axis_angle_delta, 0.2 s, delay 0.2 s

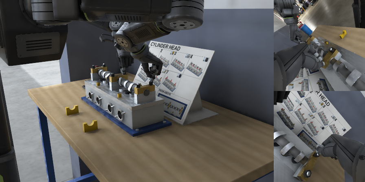R 430 -95 173, 2 0 -100, 100 8 2, 0, tips 23 55 94, 14 44 104, 6 38 53, -8 36 47, -18 35 43. L 425 102 172, -1 0 -100, 26 97 0, 0, tips 14 -31 104, 14 -48 104, 6 -38 53, -8 -36 47, -18 -35 43. Base. Camera -124 -907 442, 50 82 -30, 85 -53 -3

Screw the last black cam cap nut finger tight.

right position: -0.3 -0.1 1.1; rotation: -0.48 0.87 0.13 0.6; thumb: -0.8 0.0 0.0; index: 0.5 -2.2 -1.2; middle: 0.0 0.0 0.0; ring: 0.0 -0.1 0.0; little: 0.1 -0.1 0.0
left position: -0.1 -0.1 1.3; rotation: 0.56 -0.75 0.35 0.3; thumb: -0.2 -2.4 -1.2; index: 0.4 2.0 -1.0; middle: 0.0 0.0 0.0; ring: 0.0 0.0 0.0; little: 0.1 0.1 0.1
base: 0.0 0.0 -0.1
